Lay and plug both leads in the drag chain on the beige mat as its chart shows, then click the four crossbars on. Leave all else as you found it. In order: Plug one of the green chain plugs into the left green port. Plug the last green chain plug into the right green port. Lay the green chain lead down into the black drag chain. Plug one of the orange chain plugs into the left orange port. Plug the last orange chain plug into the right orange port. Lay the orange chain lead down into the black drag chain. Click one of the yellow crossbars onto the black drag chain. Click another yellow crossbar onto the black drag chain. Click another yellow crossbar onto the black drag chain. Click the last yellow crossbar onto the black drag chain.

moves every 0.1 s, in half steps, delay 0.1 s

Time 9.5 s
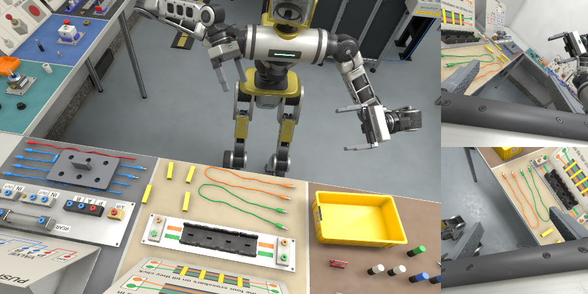C554 R515646416535573442448464423110e440620492 L595659383401507488486458590110e659703442

hold
R500496500 L500496500
R500484500e500484500 L500484500e500484500
R500468500e500466500 L500466500e500466500
R500454500e500456500 L500454500e502456499
R500450500e503454501 L500450500e502454496
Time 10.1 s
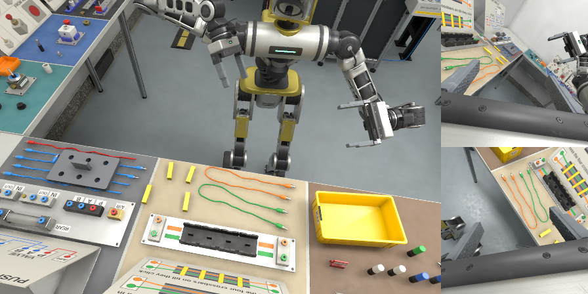C554 R515639416535573442448464423110e440613492 L595652383401507488486458590110e659697442

R500452500e501456502 L500452500e501456497
R500456500e500458500 L500458500e500458500
R500460500e500460500 L500462500e498460501
R500460500e500460500 L500460500e500460500
R500462500e500462500 L500460500e500460500
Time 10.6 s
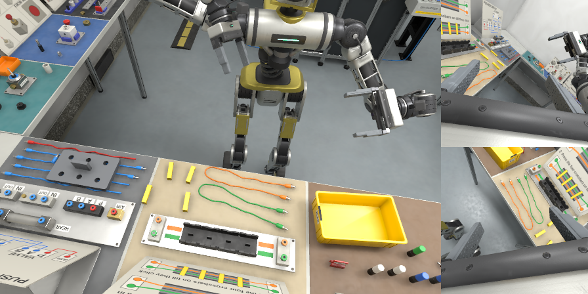C554 R515627416535573442448464423110e440602492 L595640383401507488486458590110e660685441

R500470500e497466499 L500470500e499464505
R500486500e496478498 L500486500e497478506
hold
hold
hold
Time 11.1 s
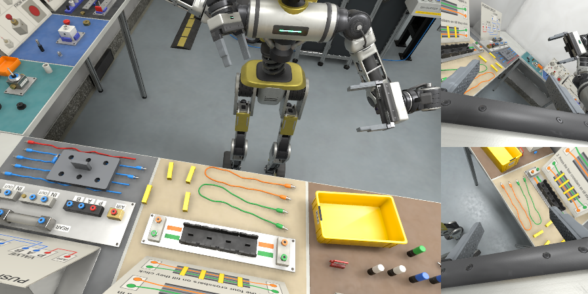C554 R515623416535573442448464423110e440597492 L595636383401507488486458590110e659680443

hold
R507496500504502486460 L482480513497504506460
R517494502509506472460 L464458526495510515460
R524492502514508461460 L450440537494516522460
R529488502517510453463 L446428546496518528460
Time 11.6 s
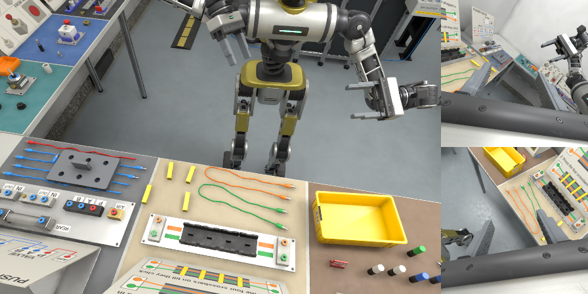C554 R518622417546569445440479423070e438600491 L588628388400497495496460592065e655682440

R531484501517510450500 L445422553498520532500
R528482500519510449500 L448418561500522532500
R525478499521510448500 L452418565506524534500
R522476499521510448500 L458418566510526533500e437512476
R519474496523510449500 L462416566516528535500
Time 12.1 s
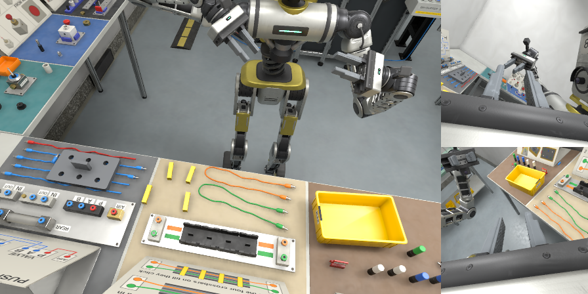C554 R526617416570550450433525430034e435611489 L575606405407467515528461588034e640685433

R516472495523508449500 L466418564522530533500
R511470496524508451500 L470424555530532531500
R509468495524508451500 L472430547537530527500
R507468491524506451500 L469442534542528520500
R503468489527506452500 L467454519545526513500
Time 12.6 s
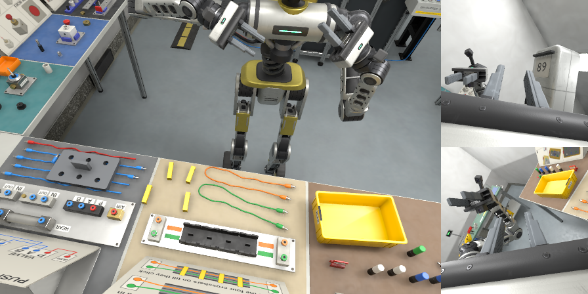C554 R529609415585524453451568446034e433620488 L566586419425438524561450561034e627685429

R499468487527506452500 L461470504550524506500
R495470487526504453500 L456484496550520498500e520482483
R493476488525504460500 L455496491543514494500e538472478
R494480490522502466500 L458506488536510490500e561456469
R496482489517502469500 L459510489533510490500e595420456
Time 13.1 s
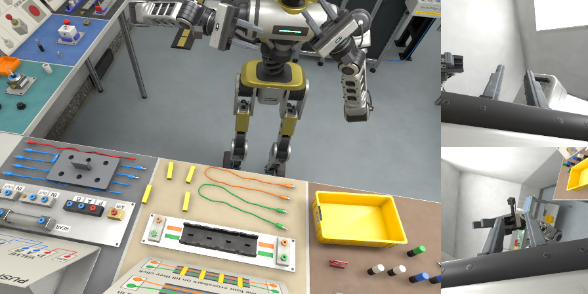C554 R528601412588500452483593468034e433626487 L554582418427432508568430524034e634679423

R494486490514502476500 L465510500524510490500e621366445
R494490494512500481500 L477514493518506492500e612352458
R494492494510500485500 L482518478518498492500e567392479
R496492493510502485500 L481516483518500492500e525436488
R496492493510502485500 L478516490517502490500
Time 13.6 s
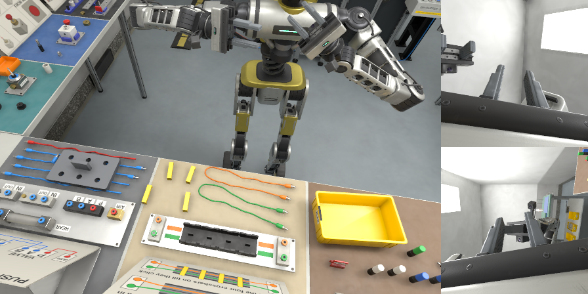C554 R526598409586489451501598479034e433629487 L547585416422437498562422506034e655650413

R494492494510500485500 L476516491516502491500
R488488488517500474500 L461532488525502483500
R483484480526500461500 L440558482537504472500
R479484475529500455500 L436578477540500465500
R478488474531498454500 L439588475539498461500
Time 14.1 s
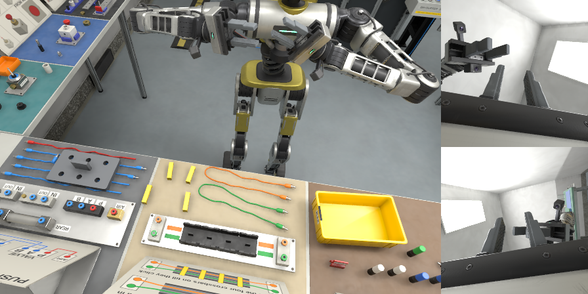C554 R523595405581474447529596498034e433633485 L534598412411457485545413483034e653635408

R478492474533498453500 L446598479537496457500
R477494472533498453500 L454604481534494455500e472416488
R477500472531496454500 L466610481531492454500e468414493
R476504470532496456500 L474612480530490452500e463418496
R476508468534496455500 L487614482527488452500
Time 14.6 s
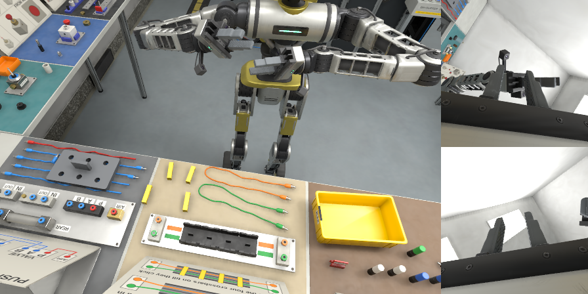C554 R516594397567458439567570526034e436647480 L523627406404503473510411456034e645614406

R477510469534496455500 L499614482524488451500
R479516468532494456500 L510614482522486450500
R481520467533494457500 L519612482521484448500e444422512
R481524467535494456500 L533608481519484449500e439418519
R484528468535494456500 L544600481517484450500e436422526
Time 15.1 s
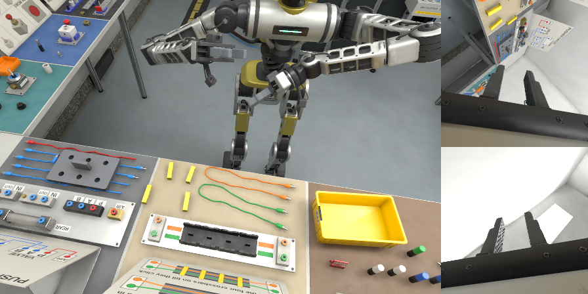C554 R510598388552454428586525546034e442660476 L526658401421552466478425438034e632595408

R489534469535494456500e537560480 L553594480516482449500e429428530
R491536468535494456500e542560480 L562588480514480448500e419432536
R493540469535494456500e542554485 L571578479514480448500e411434545
R497544472533492457500e543548486 L579568477512478449500e419452540
R504548475536492458500 L585558478510478450500e445482521
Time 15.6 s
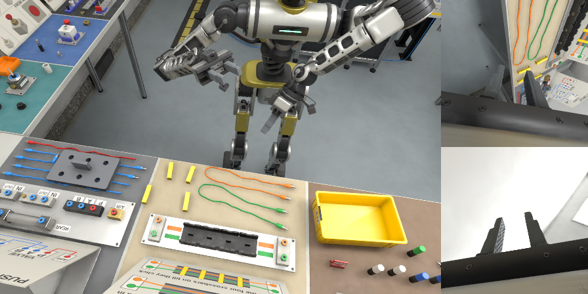C554 R508609380539461417581472551034e453675471 L544681394462585464460449424034e612579417

R508552474536492458500 L590550480510478450500e478512494
R514554476536492458500 L596540481510476450500e507532473
R516556476537492460500 L599530483510476450500e523546464
R522556482539492461500 L599516483508476451500e530548464
R527560487539492461500 L599506483507474449500e529550467
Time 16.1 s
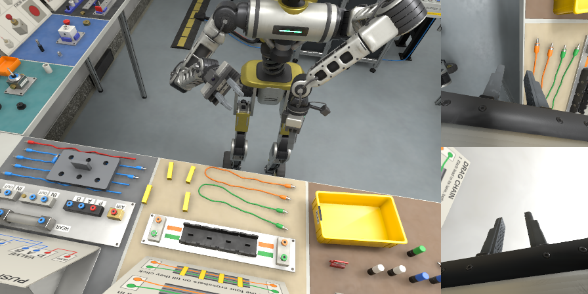C554 R512624374533478408557427538034e467687468 L570690389512594468460475412034e614586411

R533560490538492462500 L600494485507472449500e529550471
R536562490539492461500 L600484488507472452500e531548475
R542562496540492462500 L595474488506472455500e528540481
R548564502542490464500 L588466492505472458500e520534486
R551564507543490466500 L571466495506476462500e511522491
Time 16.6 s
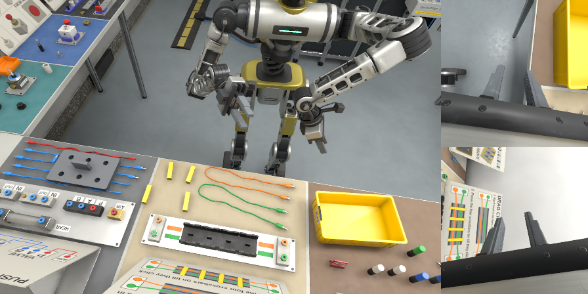C554 R523641372537501407523403508034e483695467 L597685385558580484479496402034e622598405

R555562512544492467500 L552470497503482470500
R561560517544492467500 L530480499502490483500
R565560524546490468500
R568560532547490470500 L502498499499498498500
R571556537547490473500
